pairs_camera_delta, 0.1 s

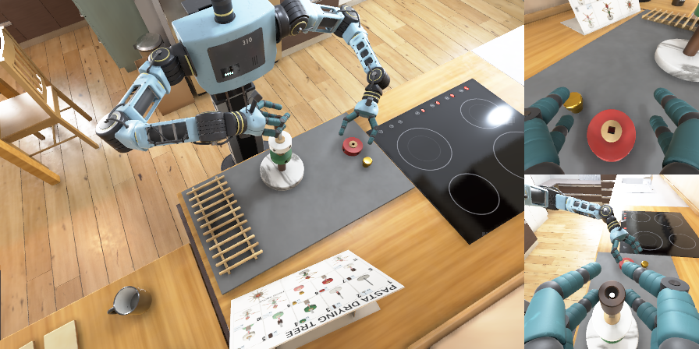R 51 -167 770, 79 -24 57, 54 72 -44, 22, tips 19 -19 131, 19 19 131, -19 21 132, -19 -21 132. L 352 -144 997, -34 94 10, -89 -35 29, 93, tips 19 55 131, 19 -54 131, -19 -54 131, -19 55 131. Base. Camera 939, -9 -47 -88

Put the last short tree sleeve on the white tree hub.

R: position x=+0 y=+2 z=+4 rotation rx=+0.0 ry=-0.1 rz=+0.1 grip=+1 thumb thumb_x=+0 thumb_y=+0 thumb_z=+0 index index_x=+0 index_y=+0 index_z=+0 middle middle_x=+0 middle_y=-18 middle_z=-7 ring ring_x=+0 ring_y=+18 ring_z=-7 | L: position x=+0 y=+0 z=+0 grip=+1 thumb thumb_x=+0 thumb_y=+0 thumb_z=+0 index index_x=+0 index_y=+0 index_z=+0 middle middle_x=+0 middle_y=+0 middle_z=+0 ring ring_x=+0 ring_y=+0 ring_z=+0 | base forward=+0 left=+0 turn_left=+0.0
